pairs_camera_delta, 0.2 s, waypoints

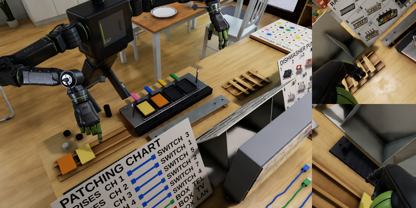R -241 108 859, -4 74 67, 55 57 -61, 62, tips 15 -6 125, 15 99 125, 6 44 74, -10 40 66, -21 39 59. L 309 -322 1128, 5 70 71, -44 -62 65, 88, tips 15 5 124, 24 -98 125, 6 -99 125, -10 -40 66, -21 -39 59. Base. Camera 767, -5 -70 -71

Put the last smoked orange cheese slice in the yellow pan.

R: position x=-37 y=+26 z=-15 rotation rx=-0.7 ry=-1.1 rz=+0.8 grip=-1 thumb thumb_x=+0 thumb_y=+1 thumb_z=+0 index index_x=+0 index_y=-1 index_z=+0 middle middle_x=+0 middle_y=+0 middle_z=+0 ring ring_x=+0 ring_y=+0 ring_z=+0 little little_x=-1 little_y=+0 little_z=+0 | L: position x=+1 y=+0 z=+1 rotation rx=-0.3 ry=-0.6 rz=-0.5 grip=+1 thumb thumb_x=+0 thumb_y=+0 thumb_z=+0 index index_x=+1 index_y=+0 index_z=+0 middle middle_x=+0 middle_y=+0 middle_z=+0 little little_x=-1 little_y=+0 little_z=+0 | base forward=+0 left=+0 turn_left=+0.0
